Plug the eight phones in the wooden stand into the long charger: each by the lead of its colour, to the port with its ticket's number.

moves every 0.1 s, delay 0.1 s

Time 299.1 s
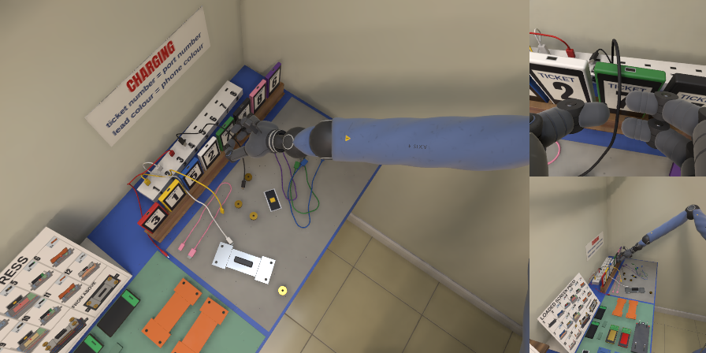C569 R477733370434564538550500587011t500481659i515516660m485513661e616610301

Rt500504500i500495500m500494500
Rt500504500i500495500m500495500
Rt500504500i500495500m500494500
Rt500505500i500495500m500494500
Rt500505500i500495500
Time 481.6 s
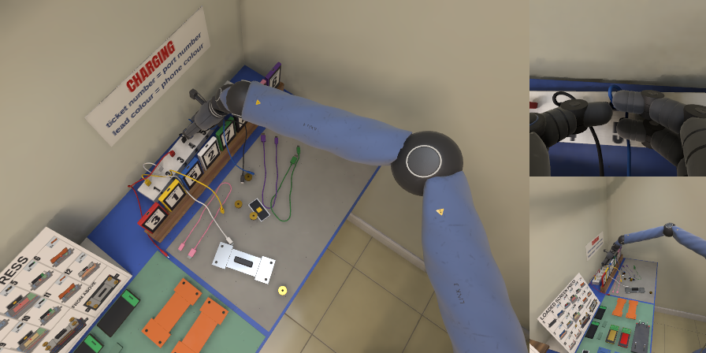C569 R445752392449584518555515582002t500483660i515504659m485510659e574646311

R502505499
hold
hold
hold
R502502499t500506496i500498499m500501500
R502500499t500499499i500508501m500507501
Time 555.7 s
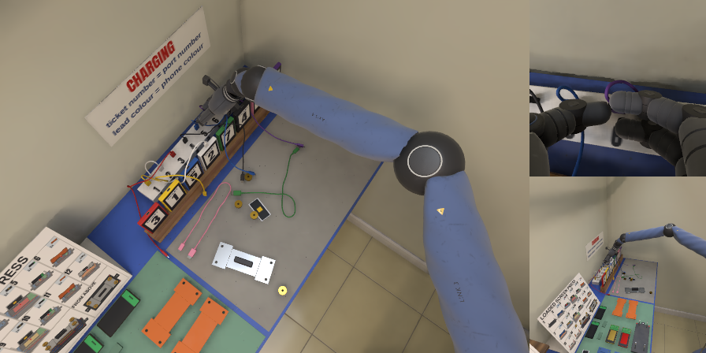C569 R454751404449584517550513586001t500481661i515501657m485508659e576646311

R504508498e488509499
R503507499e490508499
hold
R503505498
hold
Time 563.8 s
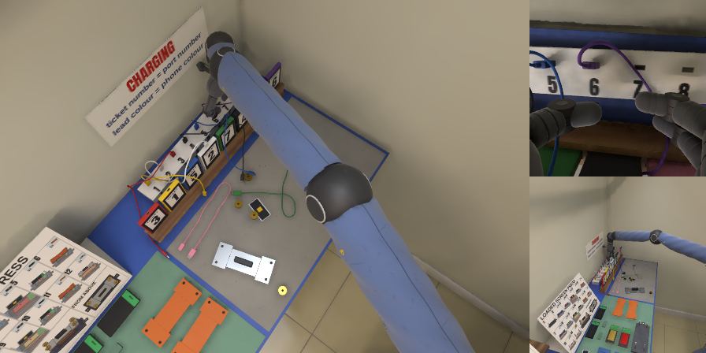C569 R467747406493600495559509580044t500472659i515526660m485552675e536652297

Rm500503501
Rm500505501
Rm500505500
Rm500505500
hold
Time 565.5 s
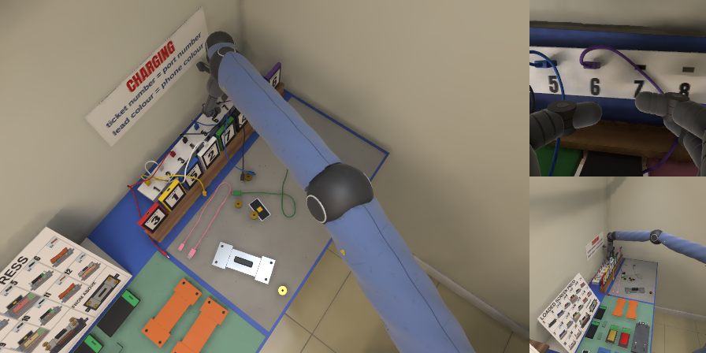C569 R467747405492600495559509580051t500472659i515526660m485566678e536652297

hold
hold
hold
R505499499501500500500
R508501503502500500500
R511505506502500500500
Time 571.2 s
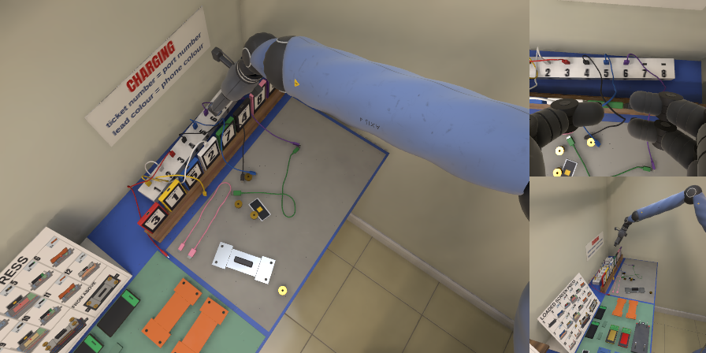C569 R476694380465590525559501581023t500476659i515521660m485521660e576575274

Rt500500499i500500501m500499500
R502497498t500503500i500499500m500499500
R501498499t500502501i500501501m500501501
R500498500t500501501i500501500
hold
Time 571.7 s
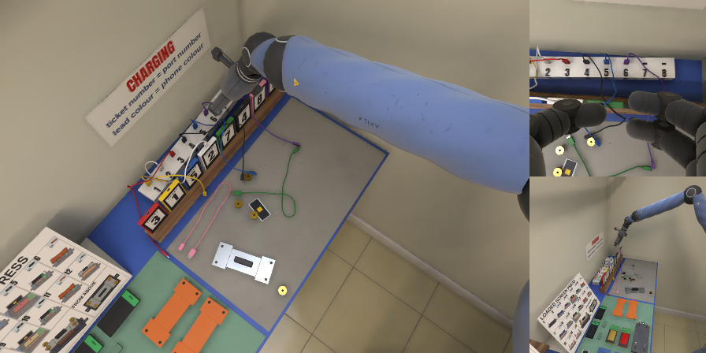C569 R476694380465590525559501581020t500478658i515520660m485520660e576575274

hold
hold
R511498497500500499500
R522500494498499497500t500502499i500498499m500498499
R538501490497498494500t500501500i500500501m500499500
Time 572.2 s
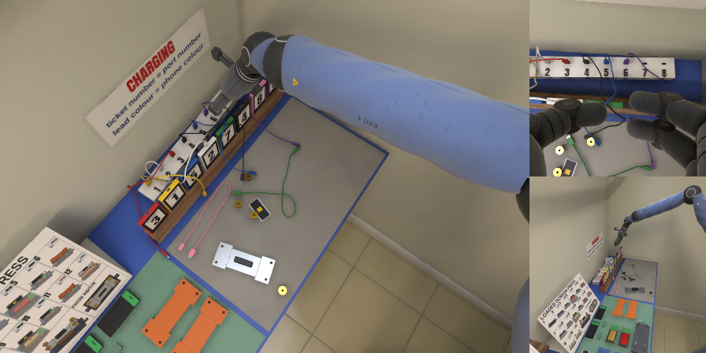C569 R479694380466591524559500581020t500478659i515521660m485520660e578573273

R550503487495497491500t500502499i500499499m500498499
R554511488494496490500t500503499i500498499m500497499
R551520493494496490500t500504499i500497499
R545534501494496490500t500499501i500501501m500501501
R539544506494495489500t500498501i500501501
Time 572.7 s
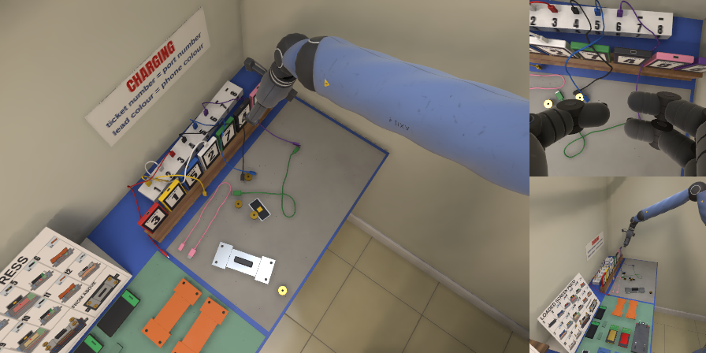C569 R504701375479597514554499584013t500482657i515518659m485517659e580571271

R536551509494495489500t500498501i500501501
R534551509494495490500
R532551508495496492500
R525550508496496493500
R514552508497497495500e483544529
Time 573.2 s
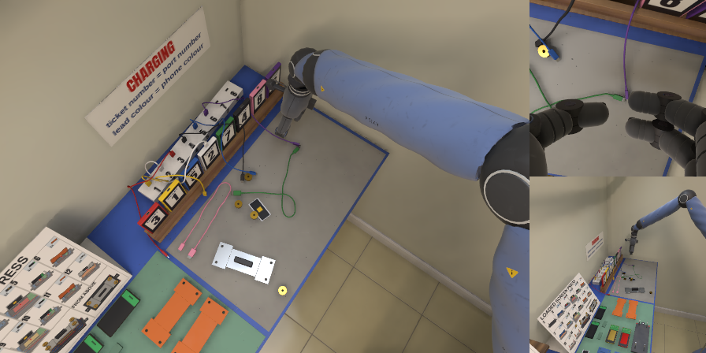C569 R522729379495600502546500589017t500479659i515519660m485519660e569586282

R502551508
R496540506500500499500
R496525504
R497510501
hold
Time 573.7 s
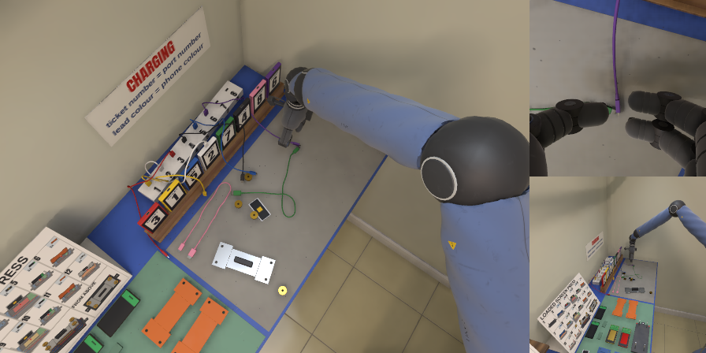C569 R522751383500600499544501590017t500479659i515519660m485519660e565600290

R501497499
hold
hold
hold
R501499500
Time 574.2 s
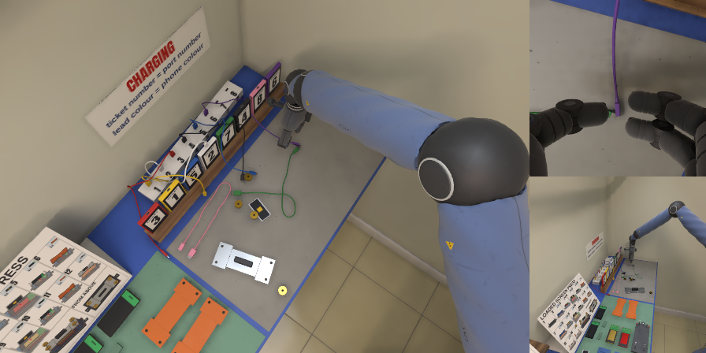C569 R522751383499600500544500590017t500479659i515519660m485519660e565600290

R500499500
hold
R501498500
hold
hold
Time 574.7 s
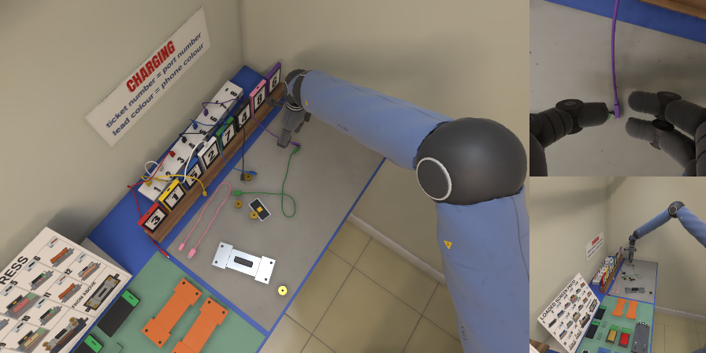C569 R522751383499600500544500590017t500479659i515519660m485519660e565600291

R499504499500499500500
R497510499
R494518499500498500500
R493523499
R495523500500498500500
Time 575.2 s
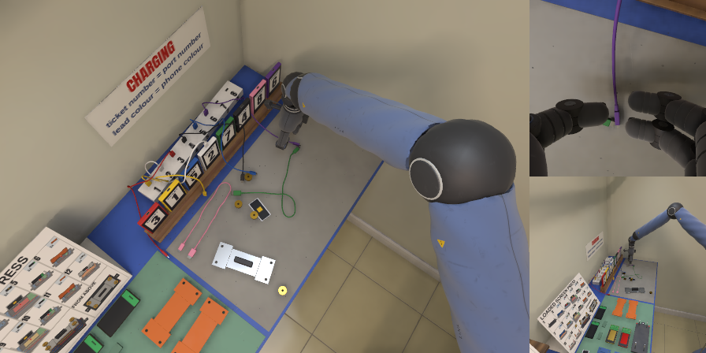C569 R520757383499600500542501591017t500479659i515519660m485519660e562606293

R498518500
R500512499
R501506499
R501502499
hold
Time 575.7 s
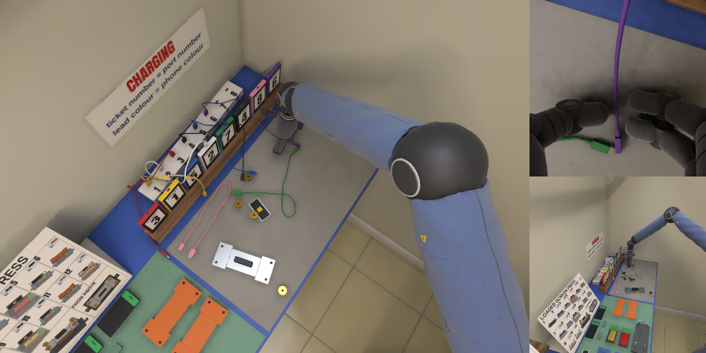C569 R519766384500600500541500591017t500479659i515519660m485519660e561611295

hold
Rt500505500i500496500m500496500
Ri500495500m500495500
Rt500505500i500495500m500495500
Rt500504500i500495500m500495500
Rt500503500i500495500m500495500
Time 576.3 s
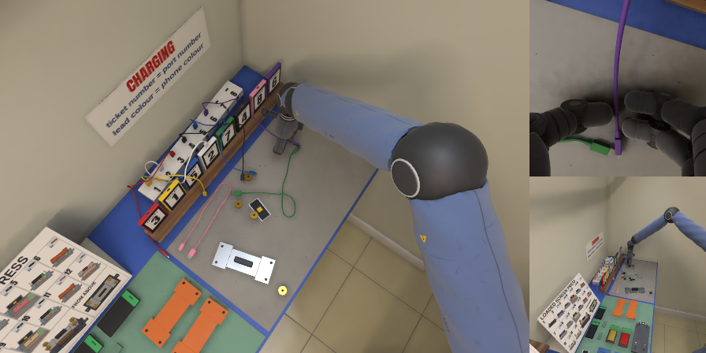C569 R519766384500600500541500591007t500485658i515515660m485514660e561611295

Rt500503500i500495500m500495500
Rt500504500i500495500m500495500
Rt500504500i500495500m500495500
Rt500504500i500495500m500495500
Rt500505500i500494500m500494500
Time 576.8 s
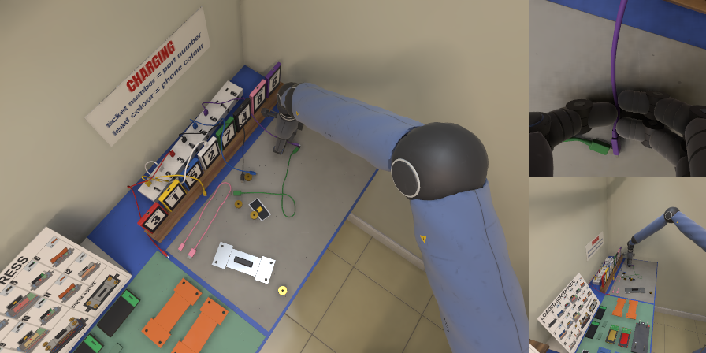C569 R519766384500600500541500591000t500489659i515508661m485509661e561611295

Rt500501499i500499499m500499499
Rt500503498i500497498m500497498
Rt500505496i500495497m500495497
Rt500506497
hold
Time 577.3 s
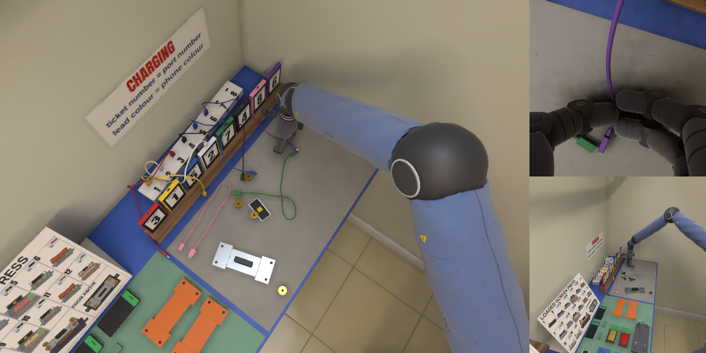C569 R519766384499600500541500591000t500489659i515507660m485506660e561611295

R502497499
R504495500500499500500
R507493501500497500500
R510491500500495501500
R514492498501493501500
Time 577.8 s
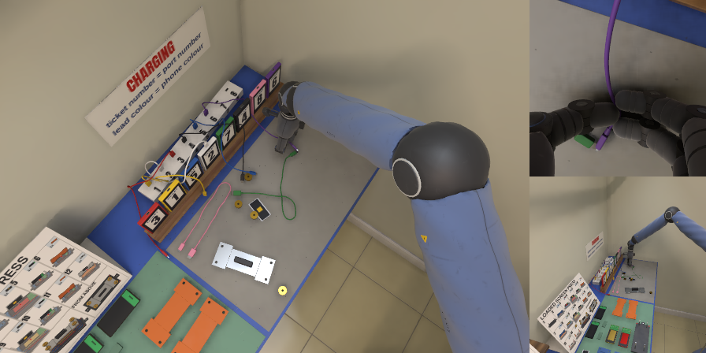C569 R521764384500600500538501592000t500490659i515507661m485506660e562609294

R519494497501492500500
R521497496500492500500
R521500496500492500500
R517503497500493500500
R512504497500495500500
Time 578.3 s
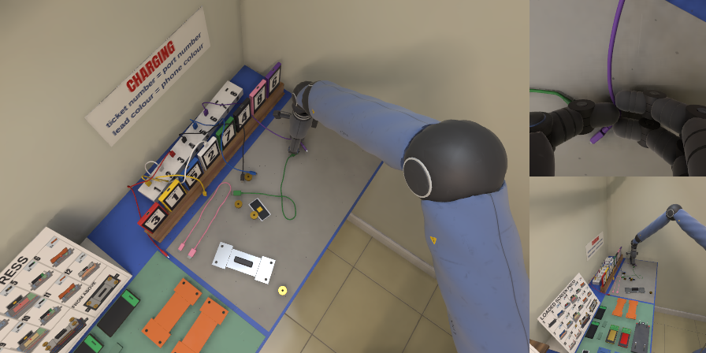C569 R530763383499600500524500597000t500490659i515507661m485506660e563605293

R507504498
R503503499500499500500
hold
hold
hold
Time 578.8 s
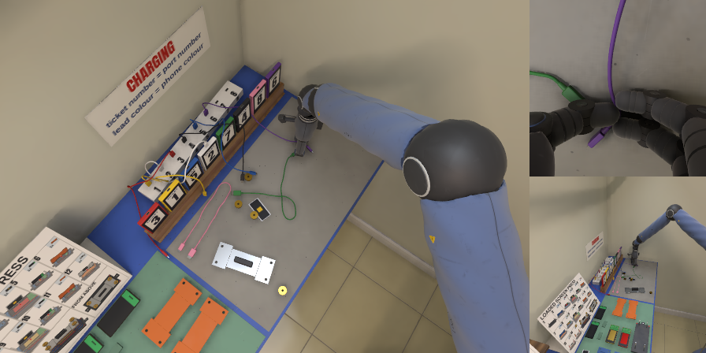C569 R532766382499600500521500598000t500490659i515507660m485506660e563606293

hold
R506499499
R511499499
R509499499
hold
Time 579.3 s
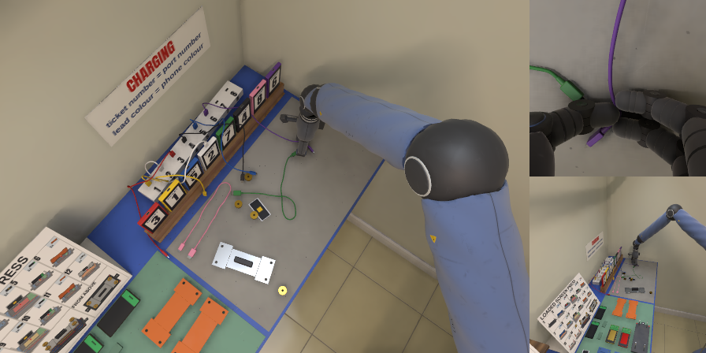C569 R535766382499600500521500598000t500490659i515507660m485506660e564605293

hold
Rm500497498
Rt500501498i500500498m500501499
Rt500494500i500507500m500508500
Rt500490500i500512500m500512500
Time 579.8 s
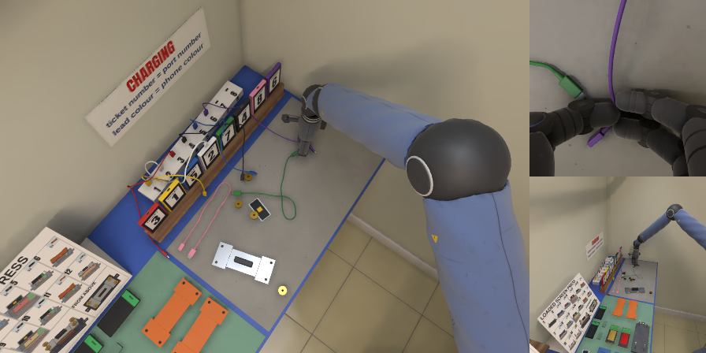C569 R535766382499600500521500598000t500489658i515508660m485508659e564605293

Rt500490501i500512501m500512501
Rt500491501i500510500m500509501
Ri500507500m500504500
Rt500496500i500502500m500502500
R501498499i500499500
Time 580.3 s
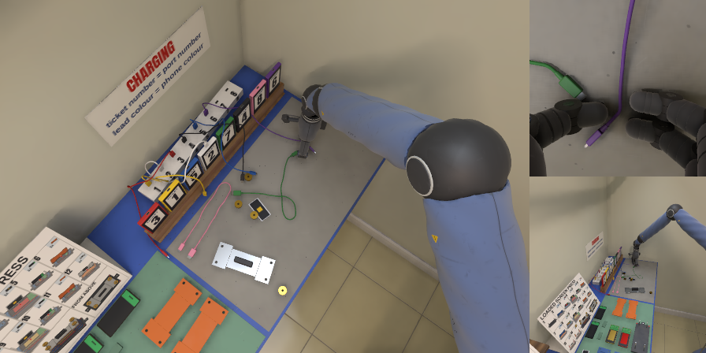C569 R535766382499600500521500598020t500478658i515522660m485519660e564605293

R501496499i500497500e503508505
R501495499t500501500i500499500
Rt500504499i500499499m500498499
Rt500503500i500499500m500499500
Rt500502500
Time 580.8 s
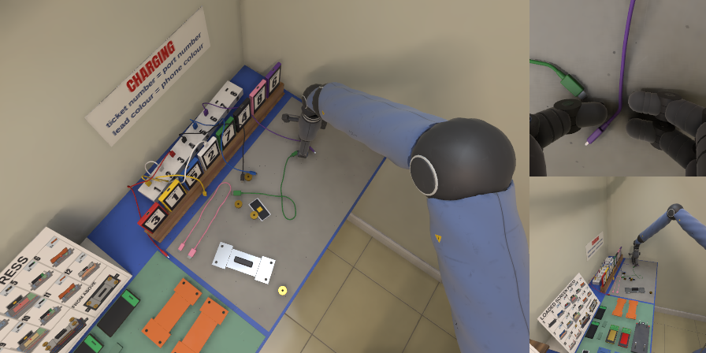C569 R535765382499600500521500598017t500479658i515519660m485519660e565605293

Rt500502499i500497499m500498499
R501497500t500500501i500500501m500500501
R501494499t500500501
R501490499i500501501m500501501
R501483496
R499477492500499500500
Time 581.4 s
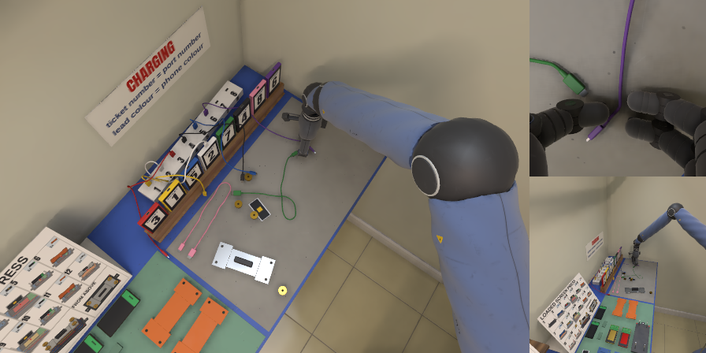C569 R535761382499600500521500598017t500480659i515519660m485519660e565602292

R494471482500497500500
R490471471500495500500
R484478460500494500500
R480488454499493500500
R476496449499493500500
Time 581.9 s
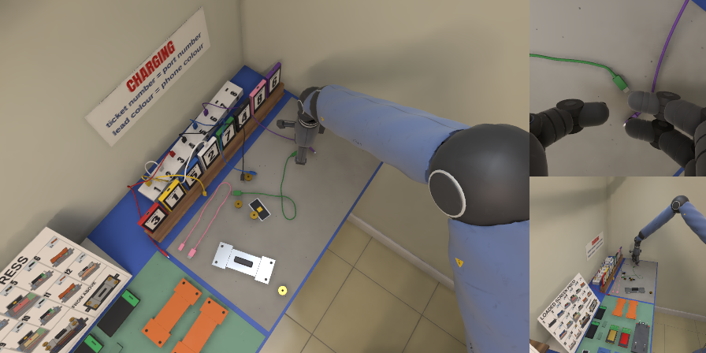C569 R528750365499600501512499599017t500480659i515519660m485519660e561588280

R475501449499494500500
R476502450499494500500
R478501453499494500500e488494489
R483499464500496500500e492497493
R490499477500497500500
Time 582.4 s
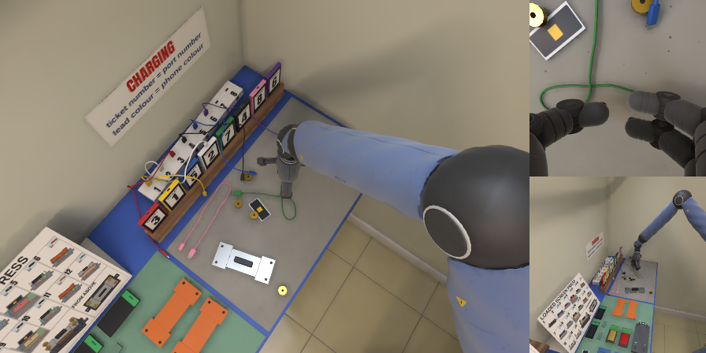C569 R515751341499600501501499600017t500480659i515519660m485519660e555580270

R497499488
hold
hold
hold
hold
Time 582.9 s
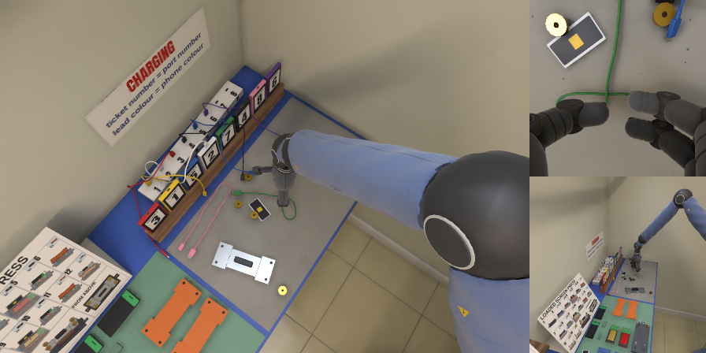C569 R514751338499600500500500600017t500480659i515519660m485519660e554579269

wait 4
R499501498499501500500t500501500i500499500m500499500
R496505497498502500500
R492512495497503501500
R489518493497505501500
R489520493497505500500
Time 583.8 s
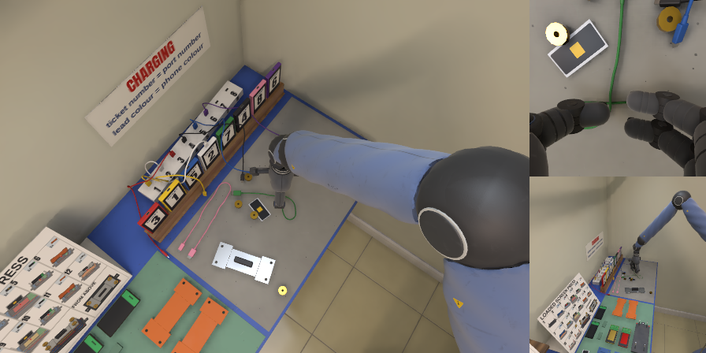C569 R510757336499600496505504600015t500481659i515518660m485518660e554584274

R491518494497504500500
R494515496
R499513498
R500508499
R501504499
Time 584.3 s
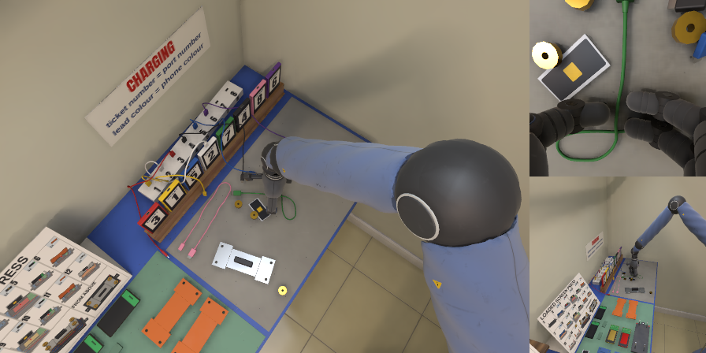C569 R507765335499600494508507599015t500481659i515518660m485518660e552591278

R501501499
hold
R501501499499500500500
hold
hold
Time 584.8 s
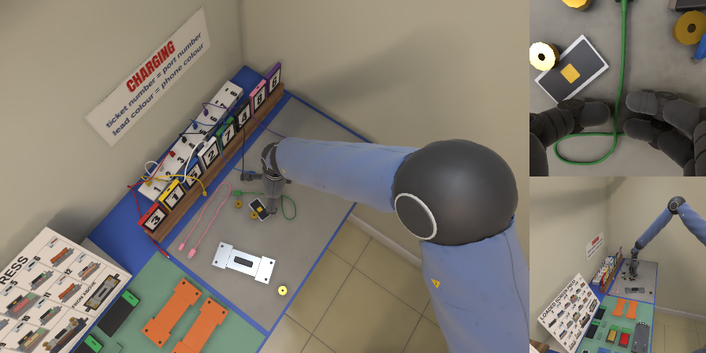C569 R507766335499600493509507599014t500481659i515517660m485517659e552591279

Rt500504500i500496501m500497501
Rt500505500m500496501
Ri500495501m500496501
Rt500504499i500495500m500495500
Rt500504499i500495500m500495500
R502500498i500495500
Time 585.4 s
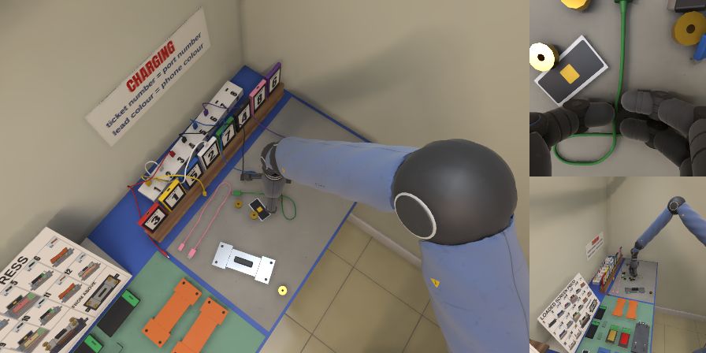C569 R507766335499600493508507599003t500486659i515511660m485512659e552591279

Rt500504500i500496501m500496501
Rt500504500i500496501m500496501
Rt500504500i500495500m500496500
Rt500505500i500495500m500495500
Rt500501499i500499500m500499500
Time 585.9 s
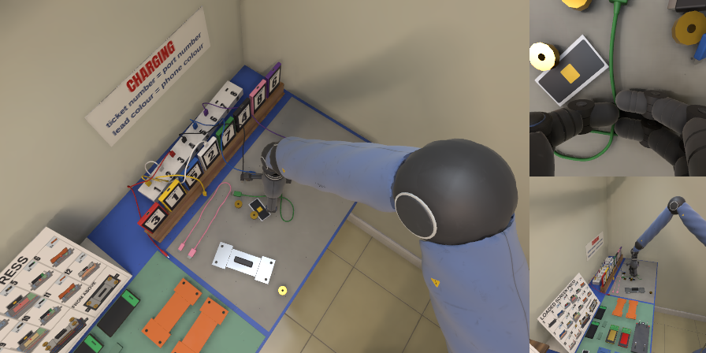C569 R507766335499600493508507599000t500490660i515506660m485507660e552591279

Rt500503498i500498499m500498499
Rt500505496i500496497m500496497
Ri500495498m500496498
hold
R502498500
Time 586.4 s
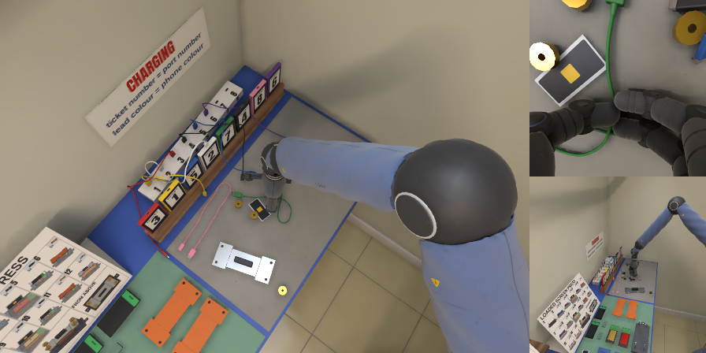C569 R507766335499600493508507599000t500490659i515506660m485506660e552591279

R504496502500499500500
R506494505500497500500
R509491507500495501500
R514492510500492501500
R519494513500489501500
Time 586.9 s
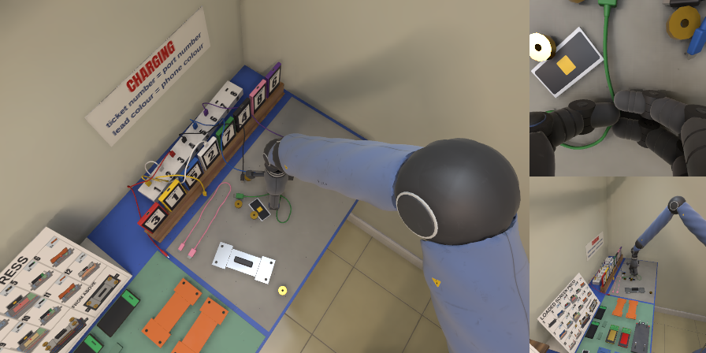C569 R510764338498600493503507600000t500490659i515506660m485505660e553590278

R523496514500487501500
R526498513501486501500
R529499510501486501500
R529500506500487501500
R525502504500489501500
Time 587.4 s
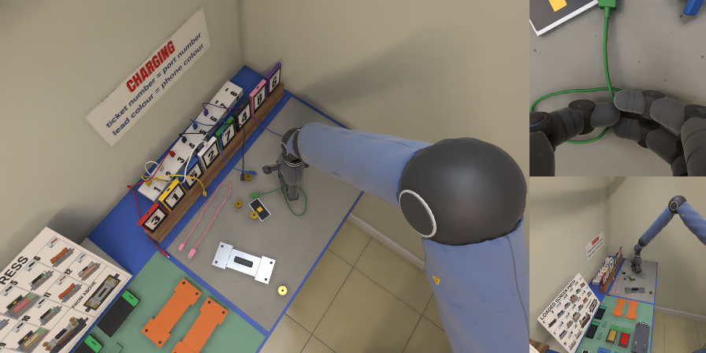C569 R523763344499600493478506597000t500490659i515506660m485505660e554589278

R520504503500491500500e490511504
R512504501500495500500e484512502
R505503500500498500500e486511502
R502501499e493509503
hold
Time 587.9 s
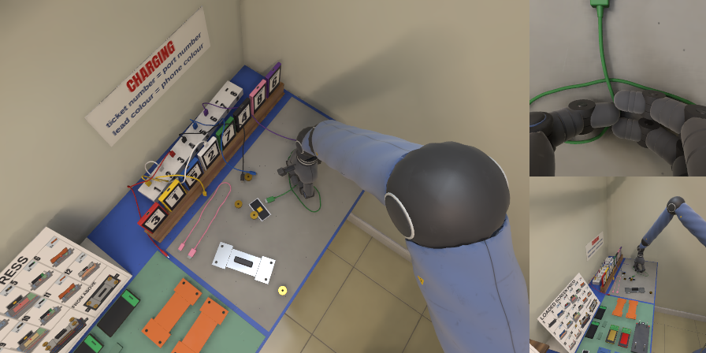C569 R530766346499600493468506594000t500490659i515506660m485505660e549591277

R502499499
hold
hold
hold
R505499503e497508505
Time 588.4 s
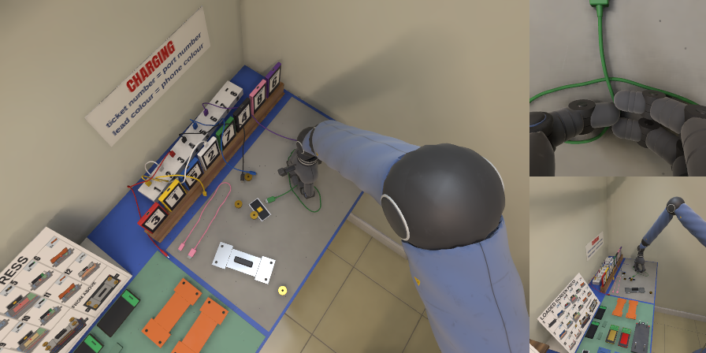C569 R530766346499600493468506594000t500490659i515506660m485505660e549591277

R509499506e495510505
Re497509505
R503499501
hold
hold
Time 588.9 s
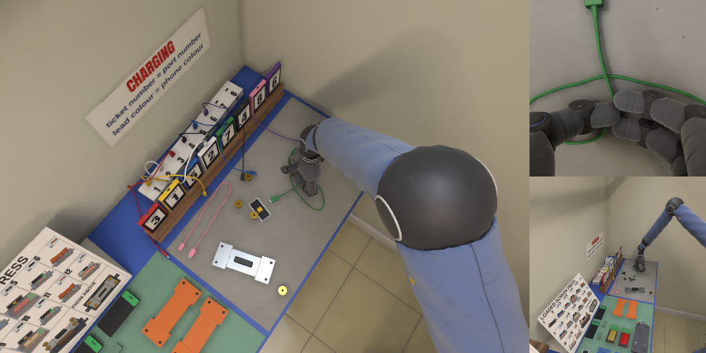C569 R532766347499600493468507594000t500490659i515506660m485505659e548592277

Ri500496498
Rt500501498i500501499m500502500
Rt500494499i500509499m500509500
Rt500489500i500514500m500511500
Rt500488500i500513500m500513501
Rm500512502
Rt500497500m500511502
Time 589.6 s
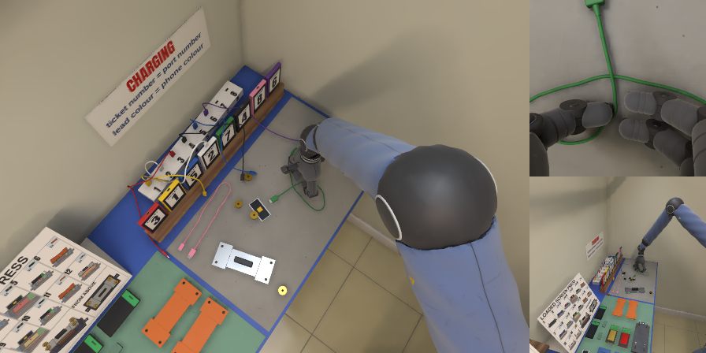C569 R532766347499600493468506594015t500479658i515518660m485516659e548592277

hold
Rm500507502
R501497499m500505502
R501496499m500504502
R501496499
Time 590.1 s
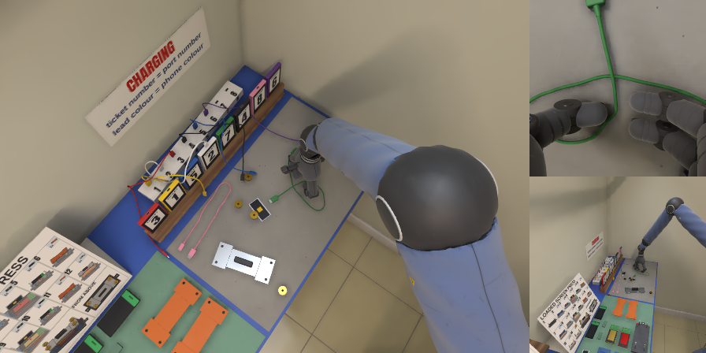C569 R532765347499600493468506594022t500478659i515521660m485525660e548592277

Rm500499501
Rm500496500
Rm500495499
hold
R501495500
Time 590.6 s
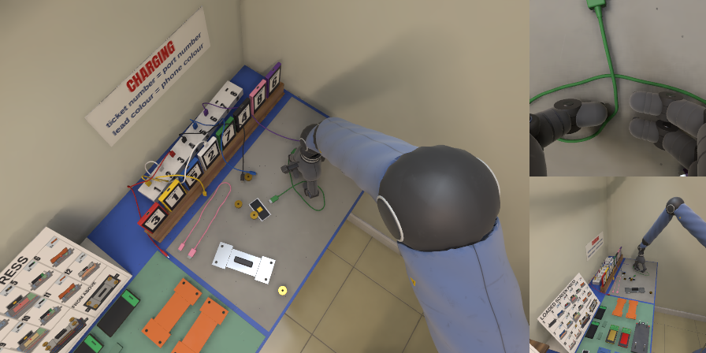C569 R532765347499600493468506594021t500478659i515521660m485522661e548592277

R501490500
R500482498501503500500
R498476496502509500500
R494470493503521499500
R491468491503531499500
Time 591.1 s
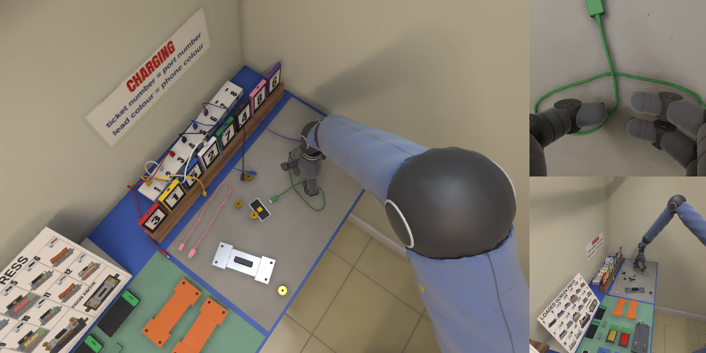C569 R532757347499600495478505597021t500478659i515521660m485521660e551584272

R488474490503539499500
R488483491502544499500
R487492492500546499500
R487499492499546499500
R486501492500546499500
